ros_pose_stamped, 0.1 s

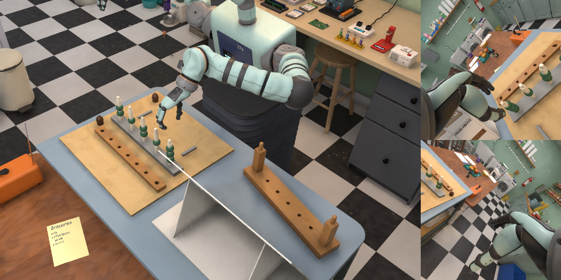R 411 -376 293, 0 0 -100, 100 0 0, 81, tips 13 -10 103, 18 89 104, 3 90 105. L 582 185 188, 0 0 -100, -100 -1 0, 43, tips 13 -12 104, 18 -67 105, 4 -68 106. Base. Camera 1132 942 993, -50 -53 -69, -75 66 4
right_pose: {position: {x: 0.4110, y: -0.3758, z: 0.2926}, orientation: {x: -0.707, y: -0.707, z: 0.000, w: 0.001}}
right_gripper: {position: 0.0806}
right_thumb: {thumb_x: 0.0126, thumb_y: -0.0103, thumb_z: 0.1033}
right_index: {index_x: 0.0178, index_y: 0.0890, index_z: 0.1043}
right_middle: {middle_x: 0.0034, middle_y: 0.0896, middle_z: 0.1053}
left_pose: {position: {x: 0.5818, y: 0.1849, z: 0.1879}, orientation: {x: 0.712, y: -0.702, z: 0.001, w: 0.001}}
left_gripper: {position: 0.0433}
left_thumb: {thumb_x: 0.0126, thumb_y: -0.0115, thumb_z: 0.1042}
left_index: {index_x: 0.0177, index_y: -0.0672, index_z: 0.1052}
left_middle: {middle_x: 0.0036, middle_y: -0.0676, middle_z: 0.1056}
base: {forward: 0.0000, left: 0.0000, turn_left: 0.000}

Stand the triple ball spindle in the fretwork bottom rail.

right_pose: {position: {x: 0.4110, y: -0.3759, z: 0.2925}, orientation: {x: -0.707, y: -0.707, z: 0.001, w: 0.001}}
left_pose: {position: {x: 0.5921, y: 0.1968, z: 0.1744}, orientation: {x: 0.712, y: -0.702, z: 0.002, w: -0.001}}
left_gripper: {position: 0.0444}
left_thumb: {thumb_x: 0.0124, thumb_y: -0.0105, thumb_z: 0.1041}
left_index: {index_x: 0.0177, index_y: -0.0672, index_z: 0.1050}
left_middle: {middle_x: 0.0036, middle_y: -0.0678, middle_z: 0.1058}
base: {forward: 0.0000, left: -0.0001, turn_left: -0.001}
